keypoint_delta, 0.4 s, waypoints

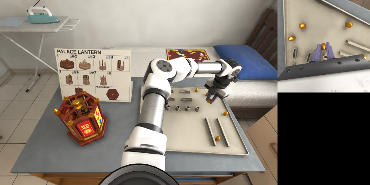R 396 582 483, 0 100 1, 51 1 -86, 17. Base. Head 0 47. Camera 644, 0 73 68, 100 0 0

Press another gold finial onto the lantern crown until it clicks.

R400464489509500485492500513
